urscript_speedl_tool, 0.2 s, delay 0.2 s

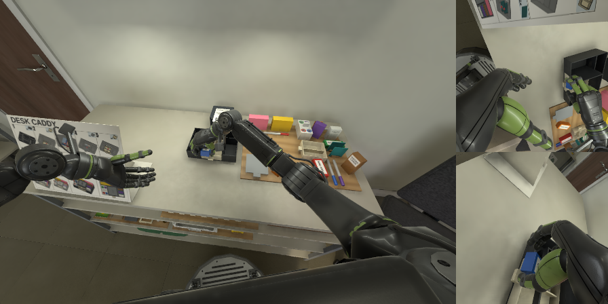R -103 545 449, -3 100 6, -99 -4 16, 51, tips 15 14 124, 24 79 125, 6 80 125, -10 41 65, -22 40 58. L -244 411 297, 88 24 41, 29 -95 -7, 96, tips 15 12 123, 21 -106 124, 4 -106 125, -13 -107 122, -28 -104 102. Base. Head -8 50. Camera 617, 0 77 64, 100 0 0

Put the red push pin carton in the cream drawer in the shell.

speedl(in_tool([0.022, -0.008, -0.007, 0.03, -0.52, -0.02]), a=5) # right
rq_move(120) # right
set_thumb([0.000, 0.000, 0.000]) # right
set_index([0.000, 0.000, 0.000]) # right
set_middle([0.000, 0.000, 0.000]) # right
set_ring([0.000, 0.000, 0.000]) # right
set_little([0.000, -0.001, 0.006]) # right
speedl(in_tool([0.000, 0.000, 0.000, 0.00, 0.00, 0.00]), a=5) # left
rq_move(0) # left
set_thumb([0.000, 0.000, 0.000]) # left
set_index([0.000, 0.000, 0.000]) # left
set_middle([0.000, 0.000, 0.000]) # left
set_ring([0.000, 0.000, 0.000]) # left
set_little([0.000, 0.000, 0.000]) # left
set_base([0.000, 0.000, 0.00])
set_head([0.00, 0.00])
